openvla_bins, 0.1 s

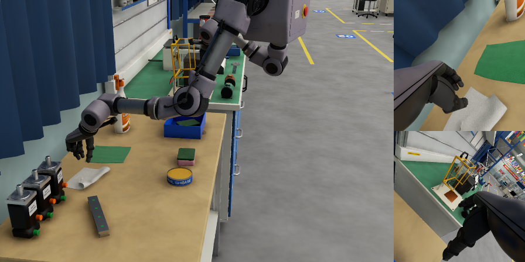R 38 -304 2048, 4 89 45, -8 -45 89, 96, tips 15 -12 123, 26 105 124, 5 106 125, -16 106 122, -40 102 103. L -404 94 1560, -2 92 39, 77 26 -59, 27, tips 15 -26 124, 22 -67 125, 5 -68 125, -11 -40 66, -27 -38 60. Base. Camera 750, 1 -92 -38

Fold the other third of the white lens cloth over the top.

128 128 128 128 128 128 255 128 128 128 128 128 128 128 128 128 128 128 128 128 128 128 128 128 131 130 140 133 70 128 128 128 128 128 128 128 128 128 128 128 128 128 128 128 128 128 128
